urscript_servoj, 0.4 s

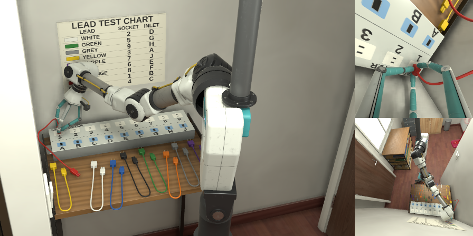R joints 40 29 27 48 25 -81 -58, 618 -637 887, 42 13 -90, 85 29 44, 14, tips 0 -6 194, 17 6 198, -15 5 198. Torso joints 519. Base. Camera 131 1085 2116, 0 -83 -56, -100 -2 3
servoj([0.6895, 0.5079, 0.4635, 0.8392, 0.4318, -1.4064, -1.0095])
rq_move(235)
set_thumb([0.000, -0.006, 0.194])
set_index([0.017, 0.006, 0.198])
set_middle([-0.015, 0.005, 0.198])
set_torso([0.519])
set_base([0.000, 0.000, 0.0000])

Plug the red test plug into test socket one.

servoj([0.7016, 0.5139, 0.4509, 0.7906, 0.4347, -1.3796, -1.0182])
rq_move(229)
set_thumb([0.000, 0.004, 0.190])
set_index([-0.018, -0.009, 0.182])
set_middle([0.019, -0.009, 0.182])
set_base([0.000, 0.000, 0.0001])
